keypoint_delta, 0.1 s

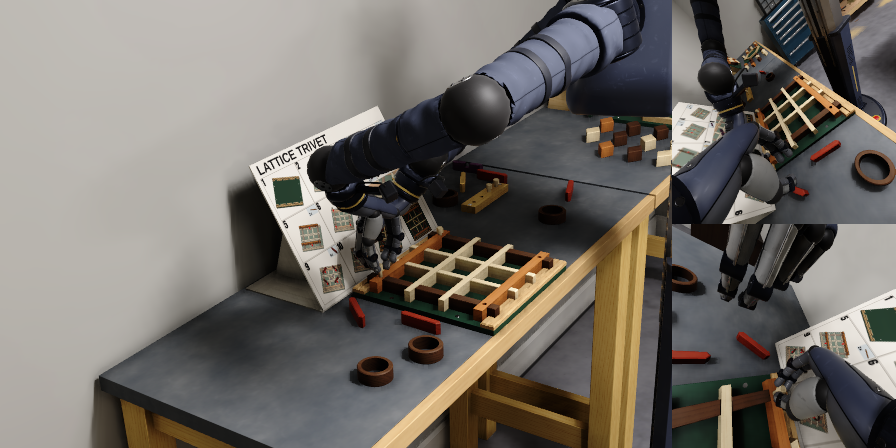R 37 803 1672, 0 100 0, -96 0 -27, 5, tips 15 37 124, 23 56 124, 6 58 125, -10 43 56, -22 42 51. L 37 724 1532, 0 100 0, -63 0 -78, 23, tips 15 -28 124, 24 -66 126, 6 -66 126, -10 -40 66, -21 -39 59. Base. Camera 866, -2 39 92, 100 6 0

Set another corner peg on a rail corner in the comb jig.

R500502501496500498505500501t500511496i499497499m499491496r500500500l500500500 L500500500497500497503500504t500500500i500500500m500499500r500499500l500500499 B500500500
